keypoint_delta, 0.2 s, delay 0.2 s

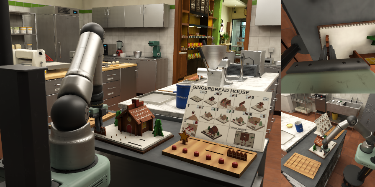R -211 472 1366, 8 100 -2, 59 -3 81, 7. Base. Camera 525, 0 20 98, 100 -1 0

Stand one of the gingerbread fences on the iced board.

R511507497486500511478501500 B500500500
